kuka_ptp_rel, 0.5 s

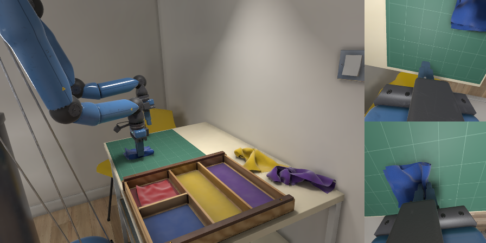R joints -34 9 76 2 -83 31, 415 19 816, 0 5 -100, 5 -100 -5, 10. L joints 7 12 82 10 -91 -97, 528 231 881, 8 -16 -98, -100 1 -8, 0. Torso joints 797. Base. Camera 195 -1021 1286, 37 88 -31, 91 -41 -7

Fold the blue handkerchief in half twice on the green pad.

R: PTP_REL {A1 0.28, A2 -0.09, A3 -0.71, A4 0.02, A5 0.82, A6 -0.33}
R: GRIP(5.3)
